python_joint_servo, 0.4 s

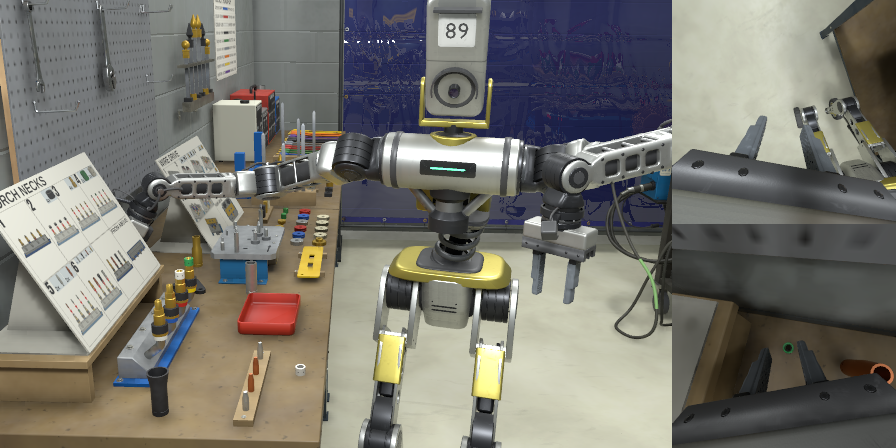R joints 130 124 -114 75 -118 62 8, 199 -785 66, 34 -43 -84, -79 -62 0, 37. L joints 127 54 -121 119 -72 80 30, 375 223 182, 0 0 -100, -46 -89 0, 47. Torso joints 377. Base. Camera 1493 156 618, -92 -27 -29, -28 96 1
right.servo_j([2.275, 2.168, -1.988, 1.315, -2.053, 1.079, 0.133])
right.gripper.move(0.037)
left.servo_j([2.211, 0.949, -2.115, 2.082, -1.256, 1.398, 0.525])
left.gripper.move(0.047)
torso.move(0.377)
base.move(0.000, 0.000, 0.000)

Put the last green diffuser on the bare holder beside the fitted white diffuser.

right.servo_j([2.313, 2.165, -2.074, 1.263, -2.064, 0.976, 0.137])
left.servo_j([2.210, 0.948, -2.115, 2.082, -1.257, 1.398, 0.526])
